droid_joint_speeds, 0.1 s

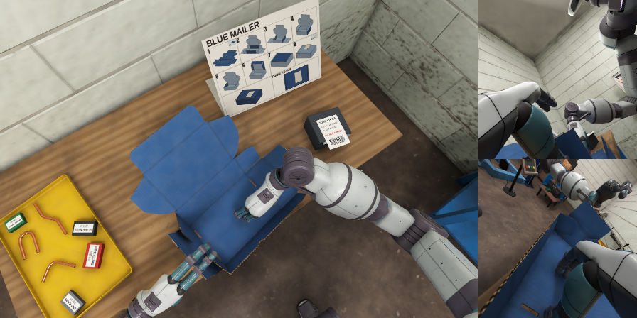R joints 45 29 -26 112 66 -85 -61, 602 -81 24, 21 5 -98, -14 99 2, 70, tips 22 13 153, 30 103 155, 6 103 154. L joints 24 44 -9 113 140 -57 -85, 533 144 177, 15 -88 -44, -7 44 -90, 118, tips 22 9 152, 30 -129 154, 6 -130 155. Torso joints 468. Base. Camera 483 57 978, 28 -18 -94, -56 -83 0

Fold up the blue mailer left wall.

[0.00, 0.00, 0.00, 0.00, 0.00, 0.00, 0.00, 0.40, 0.000, 0.000, 0.000, 0.000, 0.000, 0.000, 0.000, 0.000, 0.000, 0.00, 0.00, 0.00, 0.01, -0.01, 0.01, 0.01, 0.01, 0.000, 0.000, 0.000, 0.000, 0.000, 0.000, 0.000, 0.000, 0.000, 0.000, 0.000, 0.000, 0.00]
